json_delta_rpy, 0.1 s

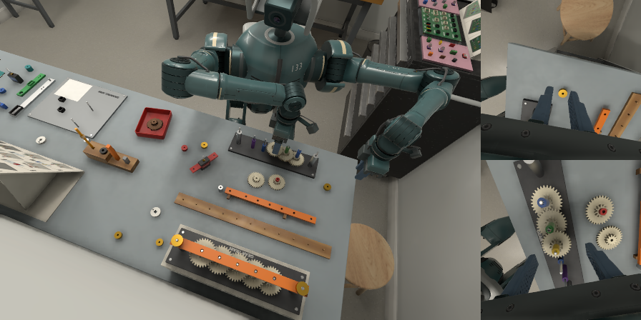R 323 16 112, 0 0 -100, 95 -31 0, 77. L 441 263 134, 0 0 -100, 95 -31 0, 26. Base. Camera 795 -144 785, -50 4 -86, -2 100 5

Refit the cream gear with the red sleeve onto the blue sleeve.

{"right": {"position": {"x": 20.6, "y": 1.3, "z": 0.2}}}
